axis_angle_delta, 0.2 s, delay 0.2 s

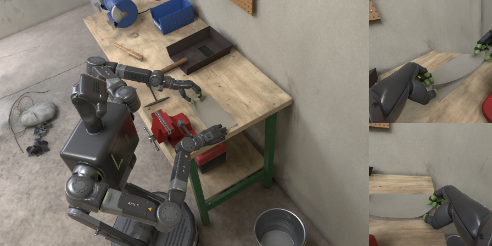R 384 291 923, -1 67 -74, 85 39 35, 26, tips 15 25 124, 21 66 125, 3 67 125, -13 67 121, -28 67 110. L 235 471 920, 50 -21 -84, -83 -41 -39, 20, tips 16 -32 123, 21 -67 126, 4 -66 125, -13 -65 121, -28 -65 109. Camera 710 -628 2144, -30 58 -76, 95 28 -16

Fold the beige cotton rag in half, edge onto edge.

right position: 0.0 0.0 0.0; rotation: 0.65 0.24 0.72 0.1; gripper: 2.0; thumb: 0.1 1.0 -0.2; index: 0.0 -0.1 -0.1; middle: 0.1 0.0 0.0; ring: 0.1 -0.1 0.0; little: 0.0 0.0 0.0
left position: -0.1 0.0 -0.1; rotation: -0.51 0.84 -0.19 0.1; gripper: 2.7; thumb: -0.2 0.9 0.1; index: 0.0 0.2 -0.1; middle: 0.0 0.1 0.0; ring: 0.0 -0.2 0.0; little: 0.0 -0.2 0.0
